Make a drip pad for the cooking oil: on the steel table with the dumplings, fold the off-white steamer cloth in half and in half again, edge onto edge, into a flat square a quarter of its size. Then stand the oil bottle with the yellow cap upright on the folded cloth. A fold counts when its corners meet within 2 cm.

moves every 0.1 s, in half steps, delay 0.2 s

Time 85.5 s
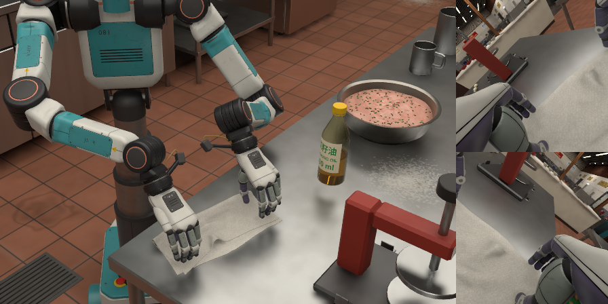C533 R479720492500600500566500425050t515515622i521580623m504580623r488581620l472580607e390663547 L520720526501600499439501579049t515484622i521420623m504420623r487420620l473418606e528703620

R498510499 L499510502
R500504500 L500506500
hold
Lt500501500
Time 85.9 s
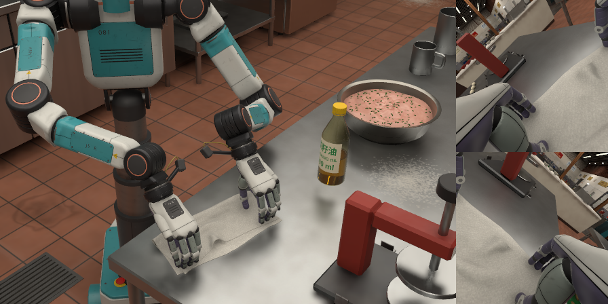C533 R479724492500600500566500425050t515515622i521580623m504580623r488581620l472582606e390665548 L519724526501600499439501579049t515484622i521420623m504420623r487420620l473418606e527704622

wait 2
R500504500 L500502500
R500506500t500500499m500501500 L500506500
R499508502 L499508502
L499510502
hold
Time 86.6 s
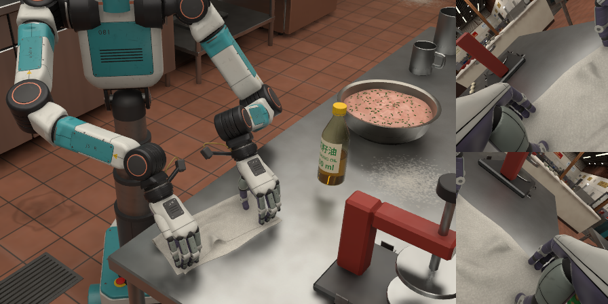C533 R479724492500600500566500425050t515515622i521580623m504579623r488581620l472582606e390665548 L519724526501600499439501579050t515485622i521420623m504420623r487420620l473418606e527704622

R500508500t500502500i500497500r500497500l500497501 L500510500
Rt500507500i500495500m500499500r500494500l500494501
Rt501508499i500494500m500498500
Rr500496499
Rt500502500m500498500r500497499l500498500
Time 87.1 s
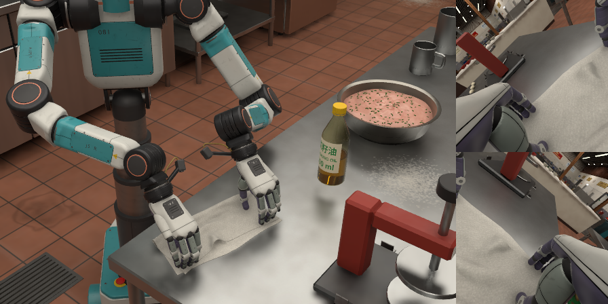C533 R479724492500600500566500425047t515517621i521578623m504580622r488578620l472579607e390665548 L519725526501600499439501579050t515485622i521420623m504420623r487420620l473418606e527704622

R499508502t500499501r500497500l500498500
Rm500498501r500497500l500497500
Rt500498501r500497500l500497500 Lt501500500
R499510502m500498501 Lm501499500
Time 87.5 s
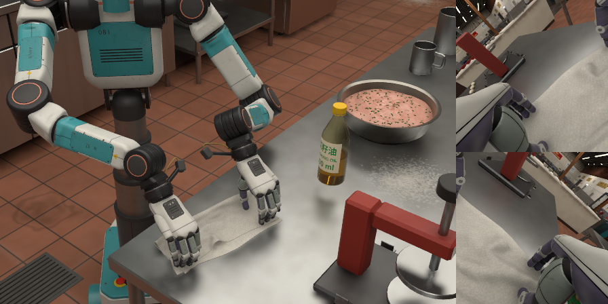C533 R479724492501600500566499425039t516522621i521575623m504578622r488573619l472575607e390665548 L519725526501600499439501579050t515485622i521420623m504420623r487420620l473418606e527704622

Ri500499500r500498500l500498500 Lt501500501
Rm500498500 L499508502
Ri500499500
Rr500499500l501499500 Lt502501501
hold
Lm499500501
hold
Lt502502500
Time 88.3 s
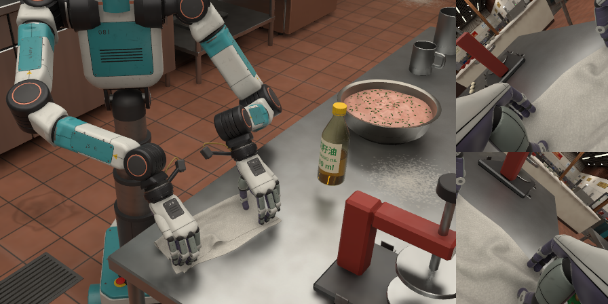C533 R479724492501600500566499425038t515522621i521573623m504575622r488569619l473571607e390665548 L519724526500600499439501579049t515484622i521420623m504420623r487420620l473418606e527704622

L500510500
Lt501499500i500502500m500502500r500502500l500502500
Rr500502500l500502500 Lt501496499r500505500l500505501
Ri500501500r500505500l500504500 L499510502500498500500t501489499i500506500m500504499r500506500l500506501
Ri500502500m500500501r500506500l500506500 Lt502483497i500509500m500506499
L499508502500500500500t501483497i500509499m500506499r500503500l500503501
L502508501t501486497i500509499m500507499r500504500l500504500
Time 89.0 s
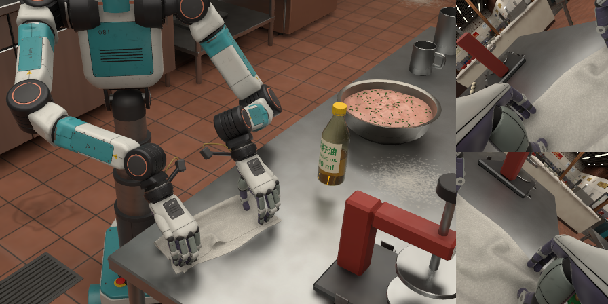C533 R479724492501600500566499425038t515522621i521573623m504575622r488572619l473573607e390665548 L519725526501600499439502579041t515479621i521424623m504422623r487425620l473423607e527704622

Rt500500501i500499500m500499501r500499500l500499500 L502508501i500507499m500506500r500506500l500506500
R497510500t500503500i500498500r500496500l500496500 Lt500499500r500506500l500506500
Rt500510498i500494499m500498499r500495500l500495500 L499510502t499503502i500502500m500503501r500506500l500505500
Rt501517496i500491499m500495499r500496500l500496500 Lt499505502r500505500l500504500
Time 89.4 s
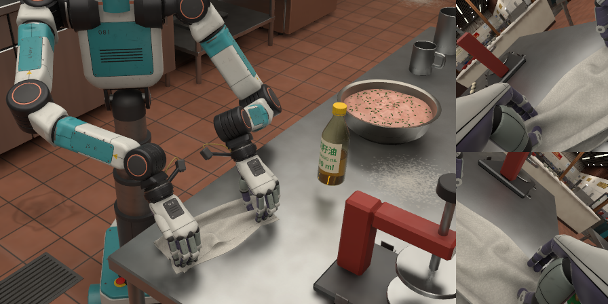C533 R480724492501600499566499425038t515522622i521574623m504575623r488574619l473576607e390665548 L519725526501600498439502579016t516463618i521433622m504431621r487430620l473429607e527704622

Rt501517496i500491499m500495499r500497500l500497500 Li500499501l500503500
R499508502t501511497i500493499m500496500r500497500 L499512502t500503501m500501501r500503500l500503500
Rt501507498i500494499m500496500r500496500l500496500 Lt500500501i500501500
R499508502t500504499i500495499m500496500r500496500l500496500 Lt500498500i500501499m500502500r500502500l500502500
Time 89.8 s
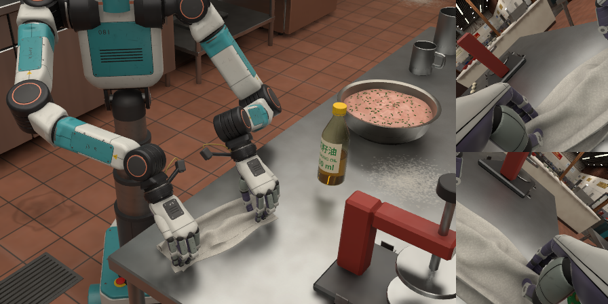C533 R479725492501600500566499425014t516538618i521566622m504569621r488569619l473571607e390665548 L520725526501600498439503579018t516467620i521435623m504433622r487436620l472434608e527704622

R499510502r500497500l500496500 Lt500496499i500503499m500502500l500502500
Rt500503500i500496500m500498501r500497500l500497500 L497510503t500494498i500504499m500503500r500501500
Rm500499501l500497500 Lt501492497i500505499m500503500
Rt500504499i500496500m500499501r500497500 L500510503t501491497i500505499r500501500
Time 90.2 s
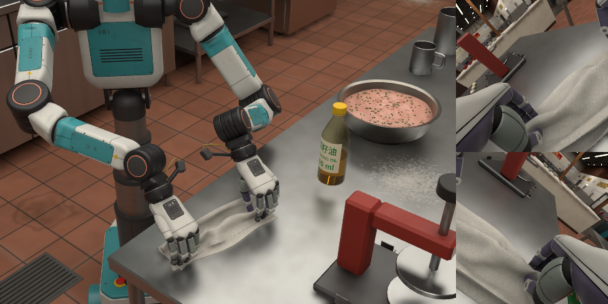C533 R479725492501600500566499425005t516542617i521561621m504564621r488565619l472566607e390665548 L520725526501600498439503579013t516465619i521437622m504436621r488438620l472436608e526704622

Rt500505498i500495499m500498500r500497500l500497500 Lt501493498i500505499m500502500l500501500
Rm500497500r500497500l500497500 L499510502r500501500
Rt500506498i500495499r500497500 L499512502t500496499i500504499m500502500r500502500l500502500
Rl500498500
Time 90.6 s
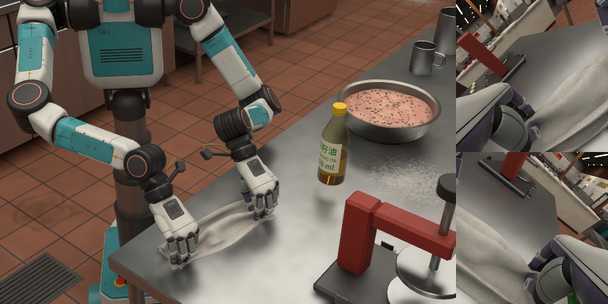C533 R479725492501600500566499425002t516543618i521559622m504562621r488561619l472563607e390665548 L519725526501600498439503579001t517457617i521441621m504440621r488439620l472437608e527704622

Ri500494499 Lt500495499i500504500r500502500l500502500
Rt501507497m500498500r500499500l500498500 Lm500501501
Rt501508497i499493498m500497500r500498500l500498500 Lt500494498i500505499m500502500r500502500l500502500
Ri499493498r500497500l500498500 Lt501492497i500507498m500504500r500502500l500503500
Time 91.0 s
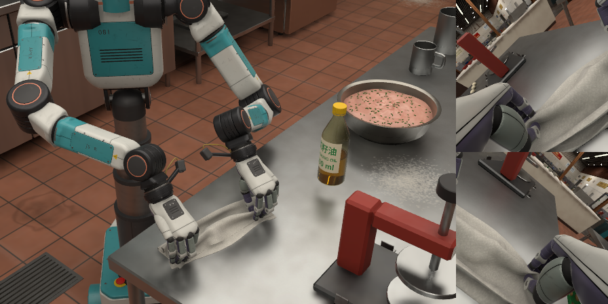C533 R479725492501600500566499425001t516543618i521559622m504560621r488559619l472561607e390665548 L519725526501600498439503579001t516457618i521442622m504441621r488441620l472439608e526704622

Rt500509497m500497500l500498500 L499510502m500504500r500503500
Ri500492498
L499512502i499507498
Rm500497500
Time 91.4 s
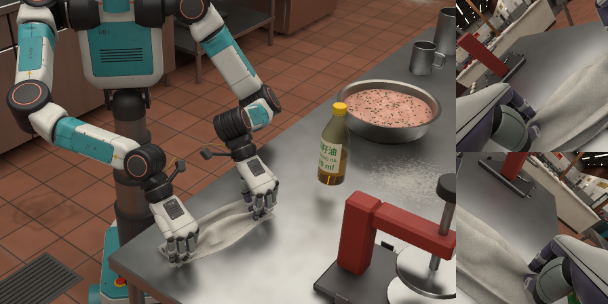C533 R480725492501600500566499425000t516543619i520559622m504559621r488556619l472558607e390665548 L519725526501600498439503579000t517457618i521442622m504443621r488444620l472442608e526704622

Rt501510496i500491498r500499500l500499500 Lt500491497l500501500
Li500508498m500503500r500501500
Rm500497499r500499500
Rt500511496 Lt501491496i500509497r500501500l501501500
Lt501490496i499509497m500504499r500502500l501502500
R496508502l500499500 L500510503
R495502503500500500500i499491497r500499500 L498504506l500501500
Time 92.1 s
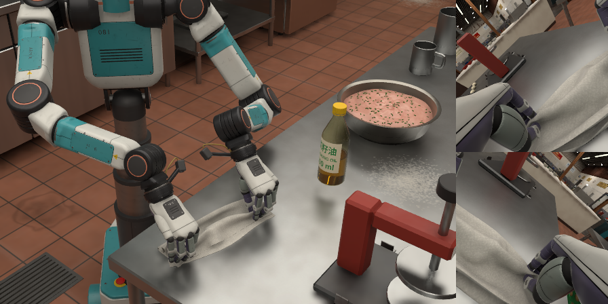C533 R480725492501600500566499425000t517543619i521558622m504558621r488555619l472557607e390665548 L519725526501600498439503579000t517457619i521442622m504444622r488446620l472444607e526704622

R493492505497500497500m500496499 L495494509498498499500
R491472511495500493500i499490497 L488474514494496495500
R487454518492498491500 L483454517491496492500
R482444522489498491500 L479444522491496489500
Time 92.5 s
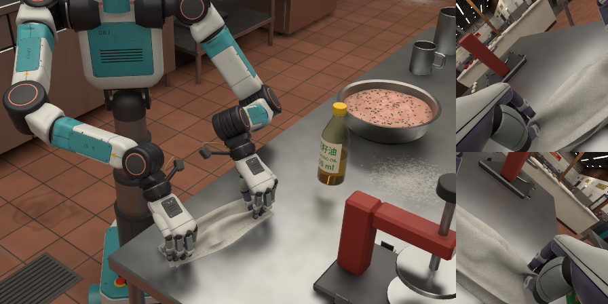C533 R479723493502600498566497425000t517544619i521559622m504558622r488554619l472556607e388665548 L519724527502600497438504578000t516456619i521441622m504444622r488447620l473445607e526705623

R480440525488498490500 L477440528491494489500
R476440529487498487500 L472440534488494490500m501503499
R471446535489498488500e438492503 L466444537488494490500
R471456535489498491500 L464454537491494489500
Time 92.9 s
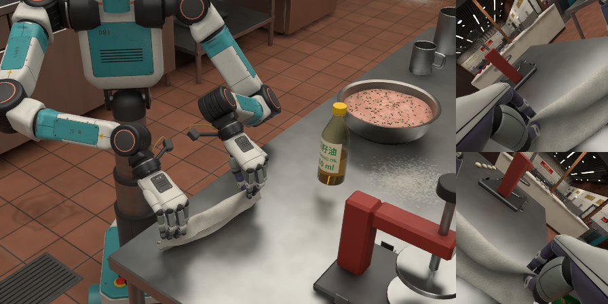C533 R475711497510599489567485427000t517544619i521560622m504558622r488554619l472556607e377664547 L514711532510599489436515575000t516456619i521441622m504444622r488448620l473445607e526705623

R474464531491498492500 L469464534491494492500
R482476522495500493500 L480476525494496495500
R488484514497500497500 L487486515
R496494507498500499500 L495492506
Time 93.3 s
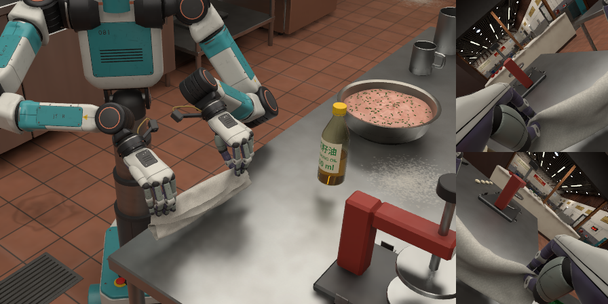C533 R469701504517597481566475429000t517544619i521560622m504558622r488554619l472556607e364663548 L507702540517597481434525571000t516456619i521441622m504444622r488448620l473445607e524706623

L497498500500500500500
hold
hold
hold
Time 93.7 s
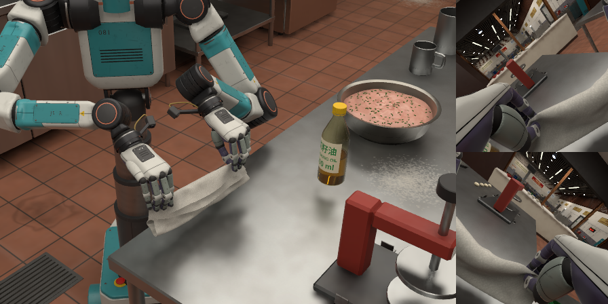C533 R468700505519596480565473429000t517544619i521560622m504558622r488554619l472556607e362664549 L506700541518597481434526570000t516456619i521441622m504444622r488448620l473445607e524706622

hold
hold
hold
hold
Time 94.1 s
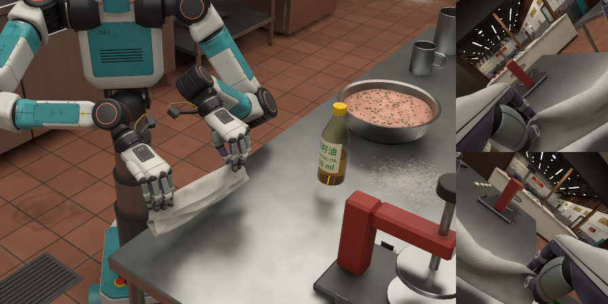C533 R468700505519596480565473429000t517544619i521560622m504558622r488554619l472556607e362664549 L506700541518597481434526570000t516456619i521441622m504444622r488448620l473445607e524706622

hold
hold
hold
hold
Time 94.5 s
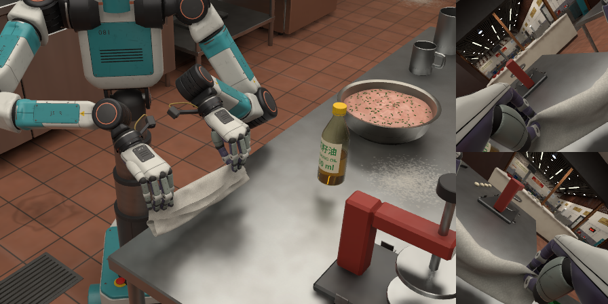C533 R468700505519596480565473429000t517544619i521560622m504558622r488554619l472556607e362664549 L506700541518597481434526570000t516456619i521441622m504444622r488448620l473445607e524706622

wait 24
R500506497 L503506500498500499500
R501516496498498499500 L504514498497500497500e510496516
R506530492495498496500 L509528495495500496500
R509540486494500495500 L515538492494500495500
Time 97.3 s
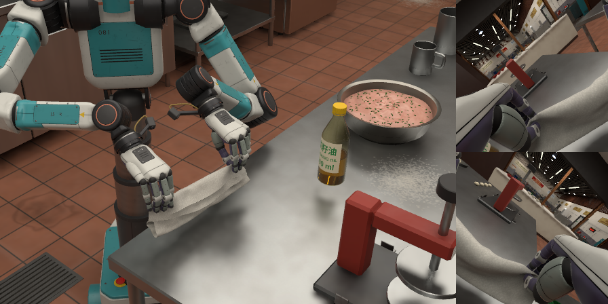C533 R468701505519596480566473430000t517544619i521560622m504558622r488554619l472556607e362664549 L506702541519596480434527570000t516456619i521441622m504444622r488448620l473445607e524706623

R514542483492500494500 L517540486492500494500
R519538477492500494500 L522538480492500494500
R526532472494500495500 L527532473494500495500
R530526467495500496500 L531524469494500495500
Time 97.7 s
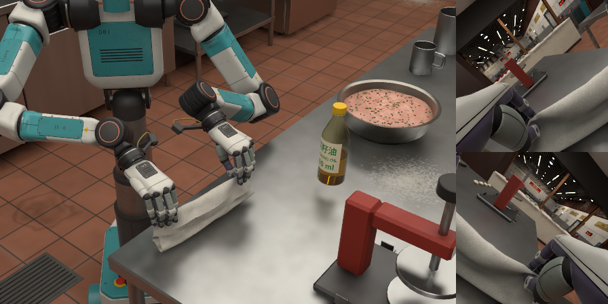C533 R471710501523594476565467431000t517544619i521560622m504558622r488554619l472556607e364670551 L510710538523594476435533569000t516456619i521441622m504444622r488448620l473445607e526706629

R532518464495500496500e539502494 L534518466495500496500
R532512464e543494492 L534512466e513490487
R535506464 L534506463e513488485
R533504467 L533504467
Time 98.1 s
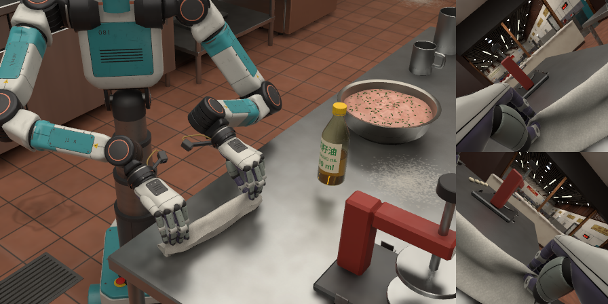C533 R478715494525593473564463433000t517544619i521560622m504558622r488554619l472556607e371673551 L517715530526593473437537568000t516456619i521441622m504444622r488448620l473445607e527705630

R523504475 L525504476
R514502483 L516502484
hold
hold
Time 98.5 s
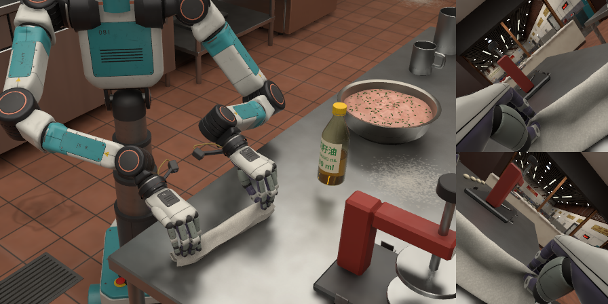C533 R484716487525593473564463433000t517544619i521560622m504558622r488554619l472556607e381671550 L523716524526593473436537568000t516456619i521441622m504444622r488448620l473445607e529703627

hold
R500498500 L500498500
R500496500 L500498500
R499488502 L497488503
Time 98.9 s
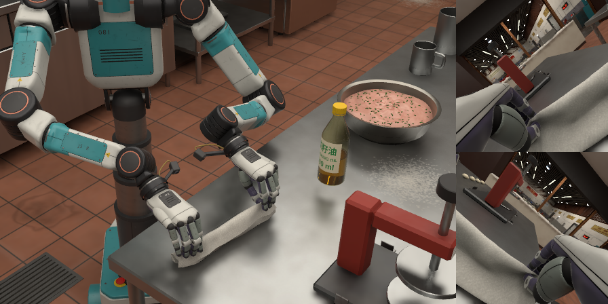C533 R485716486525593473564463433000t517544619i521560622m504558622r488554619l472556607e382671550 L524716523526593473437537568000t516456619i521441622m504444622r488448620l473445607e529703626

R496474505 L495474506
R492454509502500501500 L494454508502500501500
R490438512503500503500 L489436509
R490430512503500503500 L488430511503500503500e509486471
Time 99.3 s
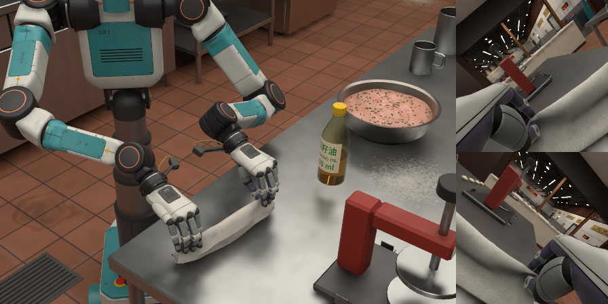C533 R484712487525593473564463433000t517544619i521560622m504558622r488554619l472556607e381670549 L523712524525593473436537568000t516456619i521441622m504444622r488448620l473445607e530703626

R488432511 L490434512e508484468
R492448509503500500500 L492448509
R495468506 L495468506502500501500
R497484503502500501500 L497484503
